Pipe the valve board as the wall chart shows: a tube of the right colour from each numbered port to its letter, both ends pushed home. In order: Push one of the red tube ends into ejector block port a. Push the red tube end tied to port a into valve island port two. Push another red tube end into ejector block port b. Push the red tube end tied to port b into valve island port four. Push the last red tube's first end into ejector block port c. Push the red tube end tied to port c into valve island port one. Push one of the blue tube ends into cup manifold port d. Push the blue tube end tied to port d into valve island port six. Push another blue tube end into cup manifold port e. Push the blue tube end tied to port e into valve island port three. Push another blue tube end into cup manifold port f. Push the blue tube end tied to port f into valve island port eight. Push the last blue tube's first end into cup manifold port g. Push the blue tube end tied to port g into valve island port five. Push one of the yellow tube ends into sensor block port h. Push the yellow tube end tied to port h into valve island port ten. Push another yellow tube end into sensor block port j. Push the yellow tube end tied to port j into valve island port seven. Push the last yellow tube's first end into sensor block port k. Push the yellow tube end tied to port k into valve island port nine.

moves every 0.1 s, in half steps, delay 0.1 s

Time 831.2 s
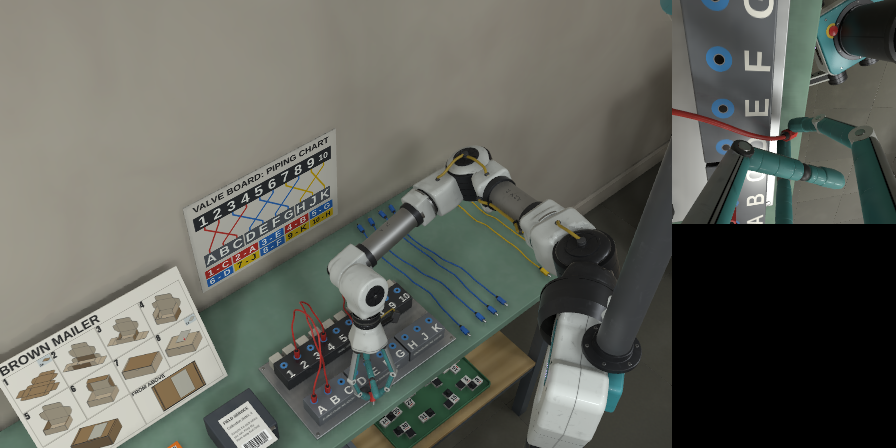C548 R511881468505596474520473406038t500553655i510506700m489506700e568792549

R488436486535472517500
R481446486542466520500
R475458488546462522500e419456460
R473466489547462524500e417454454
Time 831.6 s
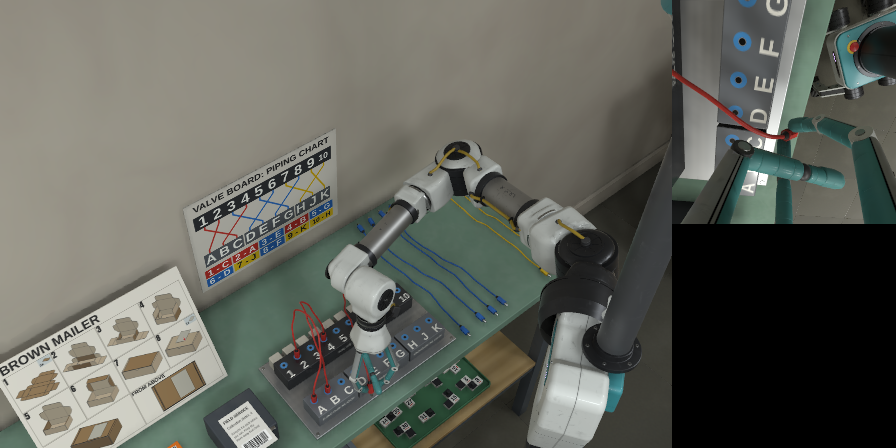C548 R509870467497600494539496408038t500553655i510506700m489506700e556784544

R473472492546464522500
R472478494543466522500
R472484497539470520500
R472492502535472517500
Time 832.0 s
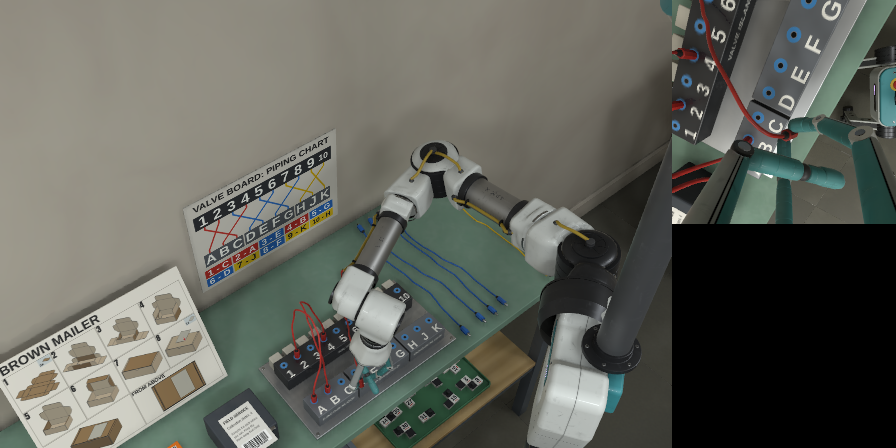C548 R503866468483597518556525421038t500553655i510506700m489506700e543777536

R471504510526480514500
R472516516518486509500
R475520517511492505500
R481518515507494503500
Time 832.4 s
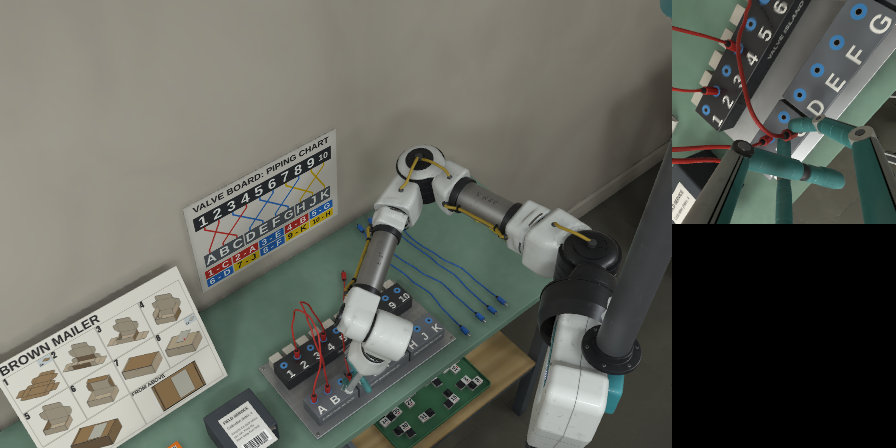C548 R498866470473592529561539432038t500553655i510506700m489506700e539776532

R488510508
hold
R500500500501500502500
hold
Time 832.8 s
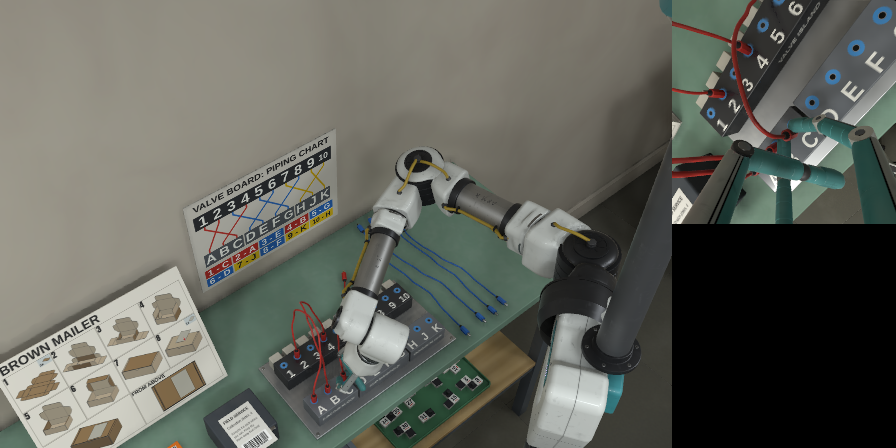C548 R495869473471591530563542434038t500553655i510506700m489506700e539777532

hold
hold
R497504499506500501500
R494508502511500502500
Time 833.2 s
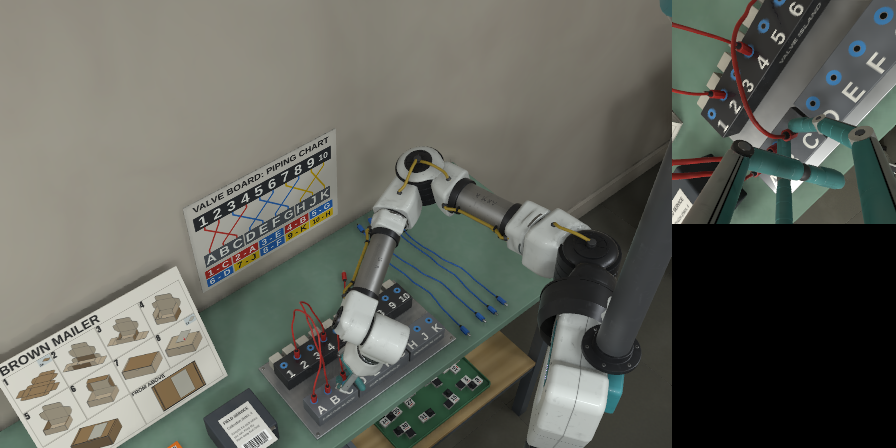C548 R495869473471590531562543435038t500553655i510506700m489506700e539777532

R494512502511500502500
R496510498
R499508498
R502508496
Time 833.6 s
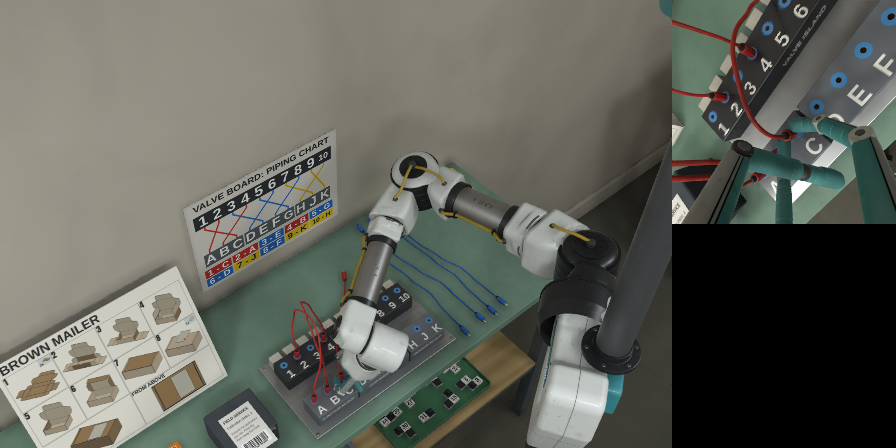C548 R494871474470589535562546437038t500553655i510506700m489506700e536779529

R502506496
R502506496
hold
hold
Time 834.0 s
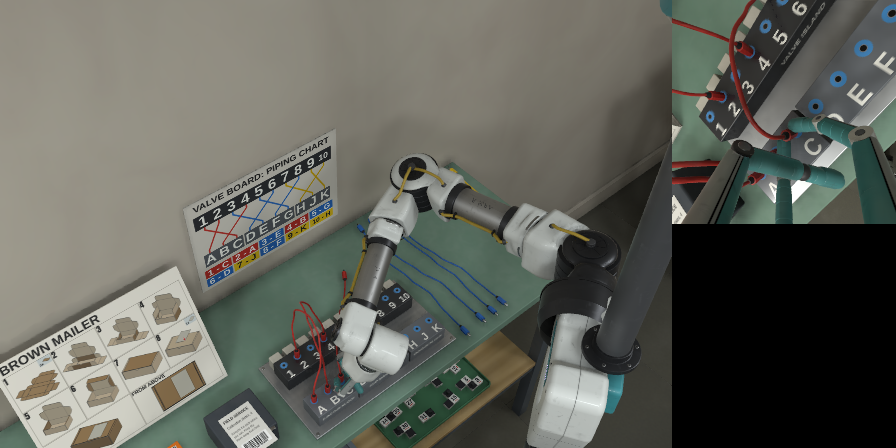C548 R494872473470588536562547437038t500553655i510506700m489506700e536779529

hold
R502502499498500501500
R503504501496500501500
hold
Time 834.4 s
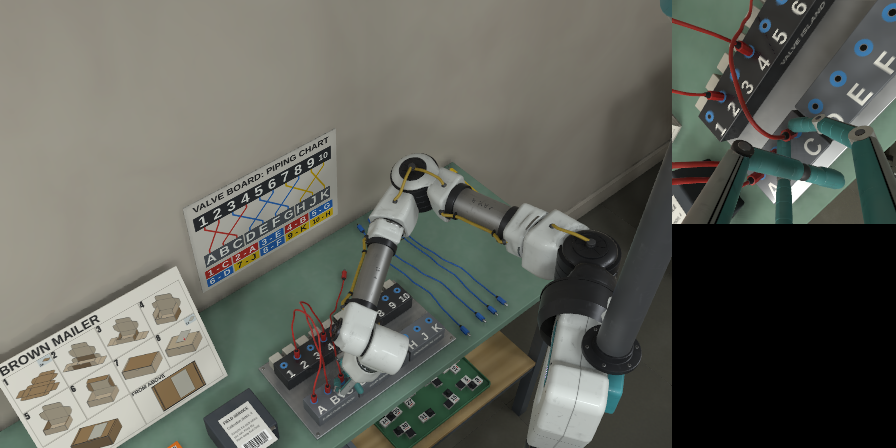C548 R494872473470589535562546436038t500553655i510506700m489506700e537779530

hold
R502502499498500501500
hold
hold
